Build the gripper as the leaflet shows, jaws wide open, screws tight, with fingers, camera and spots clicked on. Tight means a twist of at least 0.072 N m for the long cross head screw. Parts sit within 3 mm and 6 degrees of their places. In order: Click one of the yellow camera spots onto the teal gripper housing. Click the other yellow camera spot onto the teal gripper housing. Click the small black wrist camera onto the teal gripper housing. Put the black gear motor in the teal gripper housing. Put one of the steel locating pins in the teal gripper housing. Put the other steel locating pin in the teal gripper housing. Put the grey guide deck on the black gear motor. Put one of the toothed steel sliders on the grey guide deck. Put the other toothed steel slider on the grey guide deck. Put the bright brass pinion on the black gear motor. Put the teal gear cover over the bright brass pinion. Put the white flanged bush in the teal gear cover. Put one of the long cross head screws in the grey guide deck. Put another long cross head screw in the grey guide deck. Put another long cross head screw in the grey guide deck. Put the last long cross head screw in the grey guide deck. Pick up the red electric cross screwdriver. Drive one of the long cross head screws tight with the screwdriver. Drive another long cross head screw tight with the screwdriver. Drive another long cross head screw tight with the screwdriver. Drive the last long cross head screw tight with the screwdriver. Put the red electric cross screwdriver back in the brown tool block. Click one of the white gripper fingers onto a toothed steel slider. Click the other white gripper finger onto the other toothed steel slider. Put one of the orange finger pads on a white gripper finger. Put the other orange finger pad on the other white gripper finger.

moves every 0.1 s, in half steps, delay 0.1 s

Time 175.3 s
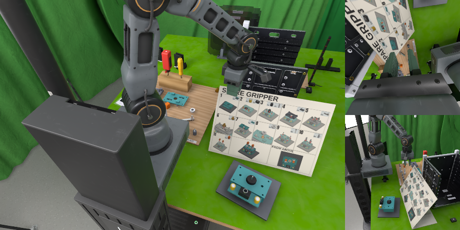C545 R542635412500600499449499414026e480536383

R417510586502496499500
R411508577502494501500
R405508571502494501500
R401510563502496501500
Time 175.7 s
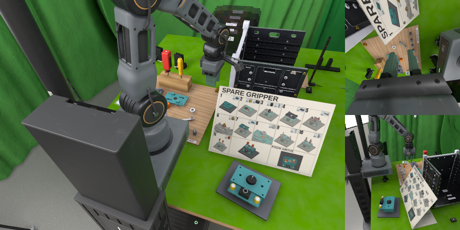C545 R527636427500600499451500413026e475536384

R397510558501496502500
R393510551501494502500
R390510546
R389508542502496501500
